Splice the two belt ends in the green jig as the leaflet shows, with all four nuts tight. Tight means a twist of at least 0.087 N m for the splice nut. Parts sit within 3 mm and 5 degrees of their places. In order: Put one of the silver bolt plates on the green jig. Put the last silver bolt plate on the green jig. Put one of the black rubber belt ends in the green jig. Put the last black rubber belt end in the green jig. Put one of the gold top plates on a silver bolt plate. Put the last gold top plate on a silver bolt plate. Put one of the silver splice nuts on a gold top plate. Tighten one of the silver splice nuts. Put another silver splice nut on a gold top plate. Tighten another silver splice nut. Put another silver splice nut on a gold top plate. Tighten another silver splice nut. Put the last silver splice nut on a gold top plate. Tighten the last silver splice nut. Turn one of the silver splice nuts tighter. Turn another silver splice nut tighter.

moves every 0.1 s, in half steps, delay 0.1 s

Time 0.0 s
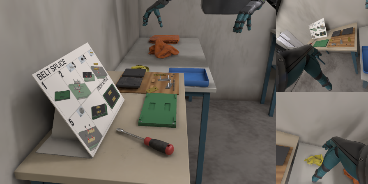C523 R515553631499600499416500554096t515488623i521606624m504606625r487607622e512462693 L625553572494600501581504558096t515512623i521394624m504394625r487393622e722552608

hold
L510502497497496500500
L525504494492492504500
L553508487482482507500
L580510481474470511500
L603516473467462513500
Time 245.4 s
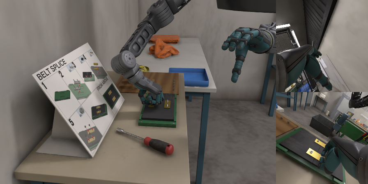C523 R508613481501600508599500488000t518535606i519556608m507543573r490540565e520530547 L552544399445557439539582542096t515512623i521394624m504394625r487393622e679547436

R496500501501554504500t500505498i501493496m500500497r500500497e466510576
R496500501502586508500t501506498i502492496m500500497r500500497
R496500503502606510500t501507497m500500497r500500497
R496500503500608508500i502491495m500500497r500501497
R498502502500602508500t500507496m500500497r500501497e482502602
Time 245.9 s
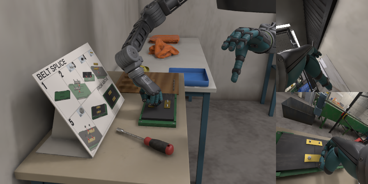C523 R507613480500600509580506440000t518535606i519556608m507543568r490540560e513533566 L552544399445557439539582542096t515512623i521394624m504394625r487393622e679547436

R499502504499592506500m500500497
R501500504499584506500e498502562
R501500504499582506500m500501498r500501499
R500502502499580506500
R502502502501580506500
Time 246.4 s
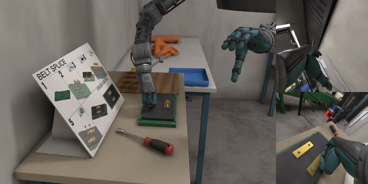C523 R506613480501600508507508401000t518535606i520555608m507544564r490542557e511534585 L552544399445557439539582542096t515512623i521394624m504394625r487393622e679547436

R502500502502584508500m500501499r500501499
R502500502500590508500
R502500502500598510500
R502500502500604510500
R504500499502610510500
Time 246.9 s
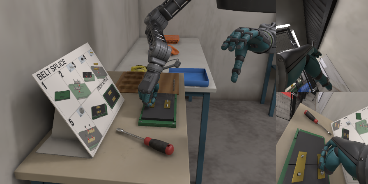C523 R506613481501600508436507424000t518535606i520555608m507545563r490543556e518543587 L552544399445557439539582542096t515512623i521394624m504394625r487393622e679547436

R502500500502610510500e555546428
R504500499502610510500
R504500499502602510500
R504500499502566508500
R502500498
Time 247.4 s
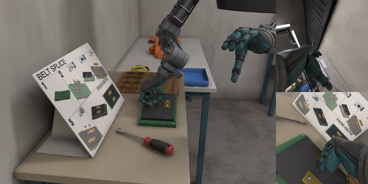C523 R507613482502600508400502503000t517535606i520555608m507545563r490543556e532554571 L552544399445557439539582542096t515512623i521394624m504394625r487393622e679548436

hold
Rt502508496
Ri501493496
R500500498500494500500t501504498i500496498
R501498496500482498500t500499500i499500500e484492513
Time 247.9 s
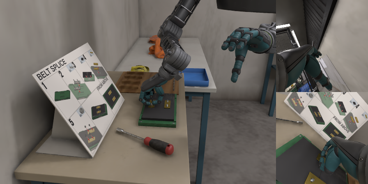C523 R507613482502600508400501508000t517535606i520555608m507545563r490543556e534554568 L552544399445557439539582542096t515512623i521394624m504394625r487393622e679548436

R499496494499454496500t500497500i500503500
R499496496498420492500t500495501i500504500
R500500500498398492500t500498500i500506500m500499502r500499502
R498500502498392490500t500501500i499504500m500499505r500499505e444460577
R500498498498390490500m500498507r500497506
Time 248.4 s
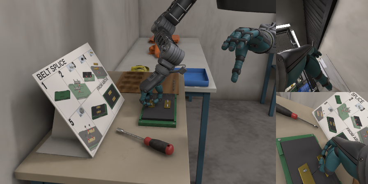C523 R506612481501600508413505452006t517531606i519560608m507544564r490542557e526551579 L552544399445557439539582542096t515512623i521394624m504394625r487393622e679547436

R500498498498390490500i499500499m500499507r500498506
R500500500498396490500m499500506r500499505
R500500500498406490500e455442507
R498498498498414490500r500500502
R498498498498418490500m500500501
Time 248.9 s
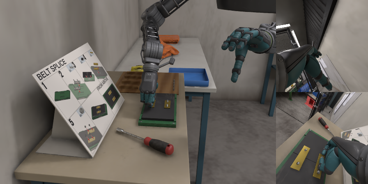C523 R507612480500600508482508402005t517533606i518561608m506543573r490540565e514538588 L552544399445557439539582542096t515512623i521394624m504394625r487393622e679548436

R500500500498422490500e480470469
R502500498498422492500
R500500498498418492500
R502500498498414492500
R502500500498406490500
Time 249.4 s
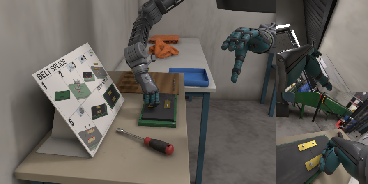C523 R506612480500600508543508410004t517533606i518561608m506543574r490540566e510532580 L552544399445557439539582542096t515512623i521394624m504394625r487393622e679547436

R502500500498398490500
R502502500498396490500
R502502500498400492500
R502504502501420494500
R500500500502456498500
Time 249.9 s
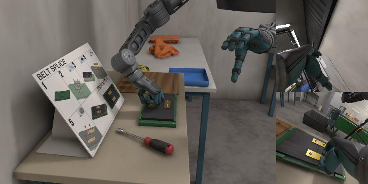C523 R508613481502600507598500480004t517533606i518561608m506543574r490540566e517531554 L552544399445557439539582542096t515512623i521394624m504394625r487393622e679548436

hold
hold
R500502502
hold
hold
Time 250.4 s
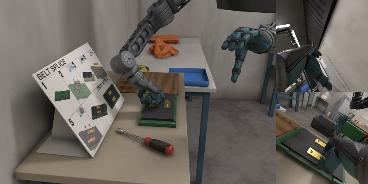C523 R508613481501600508600499491004t517533606i518561608m506543574r490540566e521529546 L552544399445557439539582542096t515512623i521394624m504394625r487393622e679547436

Rt500504500i500496500
Rt500505500i500495500
R500500500500502500500
R500500500500504500500t501500500i500495500
R500500500500504500500t500498499i500498499
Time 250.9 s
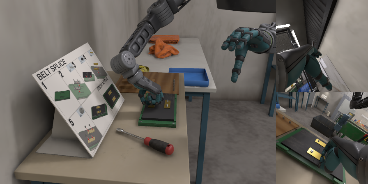C523 R508613481501600508600500490000t517536607i518558608m506543574r490540566e520529546 L552544399445557439539582542096t515512623i521394624m504394625r487393622e679547436

R500500500500504502500t501501498i501496497m500500499r500500499
R498500500500510502500t501505497i502494496m500500497r500500497
R498500500500522502500t501506497e482500530
R496500501501554504500t500507497i501492496m500500497r500500497
R496502501502586508500m500500497r500500497
